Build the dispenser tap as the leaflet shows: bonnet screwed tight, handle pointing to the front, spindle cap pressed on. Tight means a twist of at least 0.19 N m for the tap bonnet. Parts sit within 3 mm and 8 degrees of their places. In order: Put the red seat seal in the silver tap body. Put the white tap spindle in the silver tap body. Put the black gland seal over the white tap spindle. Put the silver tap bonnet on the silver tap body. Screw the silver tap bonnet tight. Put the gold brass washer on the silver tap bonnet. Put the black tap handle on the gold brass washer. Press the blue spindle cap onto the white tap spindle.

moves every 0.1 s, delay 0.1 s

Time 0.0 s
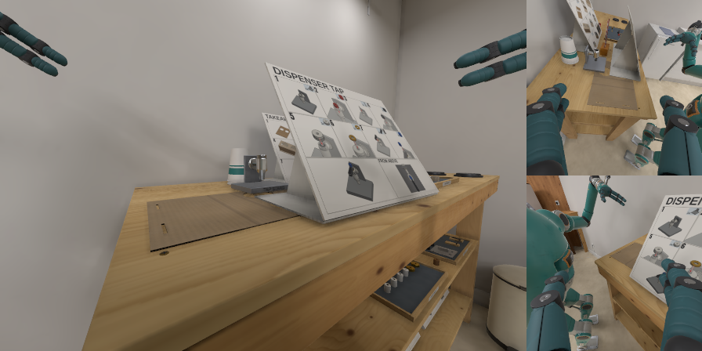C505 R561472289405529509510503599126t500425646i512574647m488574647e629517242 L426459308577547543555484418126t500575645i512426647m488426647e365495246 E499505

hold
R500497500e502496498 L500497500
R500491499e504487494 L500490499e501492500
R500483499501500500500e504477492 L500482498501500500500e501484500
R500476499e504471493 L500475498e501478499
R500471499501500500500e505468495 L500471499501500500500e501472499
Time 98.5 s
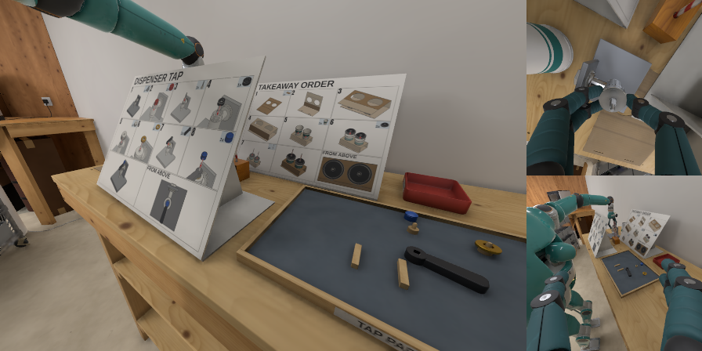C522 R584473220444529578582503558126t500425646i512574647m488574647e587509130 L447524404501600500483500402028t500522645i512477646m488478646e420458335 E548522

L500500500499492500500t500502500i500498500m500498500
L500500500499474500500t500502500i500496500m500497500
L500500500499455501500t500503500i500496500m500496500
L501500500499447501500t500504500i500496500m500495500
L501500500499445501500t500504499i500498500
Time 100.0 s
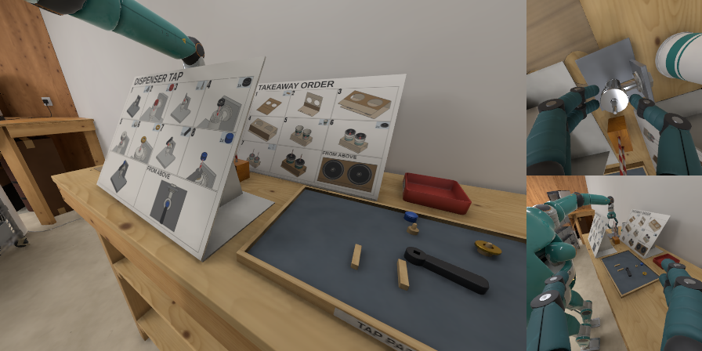C522 R584473220444529578582503558126t500425646i512574647m488574647e587509130 L447524404501600500576499564042t500530645i512471646m488471646e421457335 E548522

L500500500499444501500
L500500500499445501500e502496500
L500500500499445501500
L500499500499445501500
L500500500499445501500
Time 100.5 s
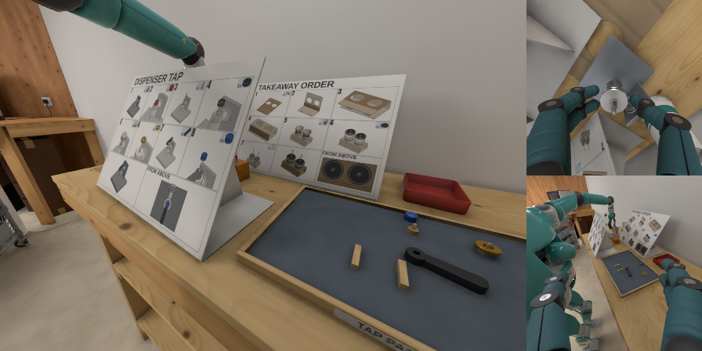C522 R584473220444529578582503558126t500425646i512574647m488574647e587509130 L447524404501600500485500599042t500530645i512471646m488471646e422456335 E548522

L500500500499445501500
L500500499499445501500
L500500499499448501500
L499500500499468500500
L500500500499488500500
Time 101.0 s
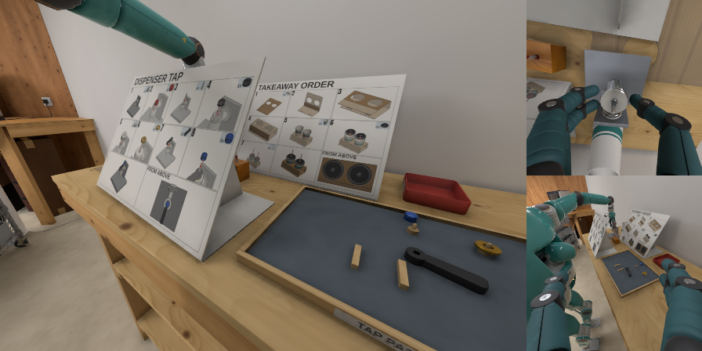C522 R584473220444529578582503558126t500425646i512574647m488574647e587510130 L447524404501600500408501540042t500530645i512471646m488471646e422456335 E548522

L500500500
hold
Lt500496500i500504500m500503500
Lt500495500i500505500m500504500
Lt500495500
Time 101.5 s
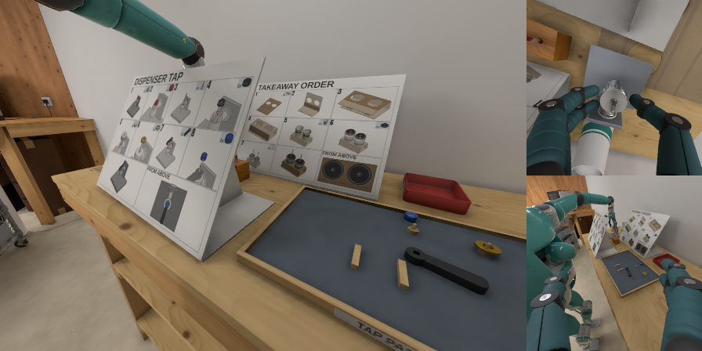C522 R584473220444529578582503558126t500425646i512574647m488574647e587510130 L447524404501600499405502530041t500530645i512472646m488472646e422456335 E548522

Lt500495500i500505500m500504500
Lt500498500i500504500m500504500
Lt500501500i500505500m500501500
Lt500494498i500503499m500503499
Lt500483494i500510496m500510497
Lt500475490i500516494m500516495
Lt500481493i500513496m500513496
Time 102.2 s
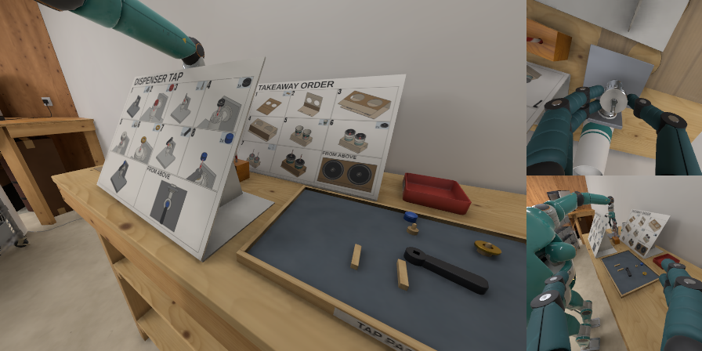C522 R584473220444529578582503558126t500425646i512574647m488574647e587510130 L447524404501600499405501530030t500524645i512478646m488476646e422456335 E548522

L501500500501504500500i500514496m500514496
L500500500501523499500
L500500500501544499500t500481493i500515495
L500500500501554499500t500480493m500515496
L500500500501556499500m500515495e501498500
